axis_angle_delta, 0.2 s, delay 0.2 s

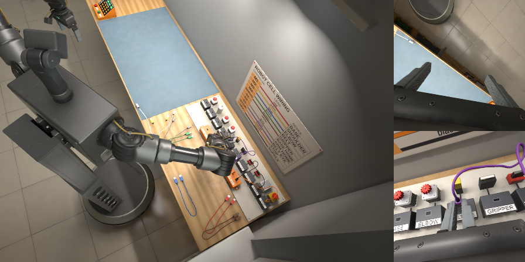R 575 -529 82, 66 -33 -67, -45 -89 0, 11. L 367 436 443, 0 0 -100, 0 100 0, 110. Base. Camera -103 -584 1360, 42 18 -89, 59 -80 11

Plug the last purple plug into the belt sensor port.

right position: -0.1 0.0 -0.5; rotation: 0.10 0.89 0.44 0.2; gripper: 0.0
left position: 0.0 0.0 0.0
base: 0.0 0.0 0.0
